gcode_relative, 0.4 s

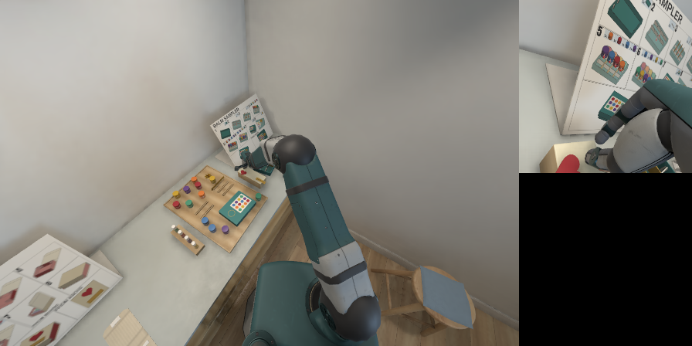R 640 374 85, 10 20 -97, 91 37 17, 2, tips 15 34 124, 16 59 126, 7 43 72. Base. Head 9 51. Camera 15 185 815, 62 10 -78, 16 -99 0

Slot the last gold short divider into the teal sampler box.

G91 G1 X-26.5 Y44.2 Z1.0 A-7.8 B-3.8 C13.2 S1.4
M100 (middle) 0.0 -0.1 1.3
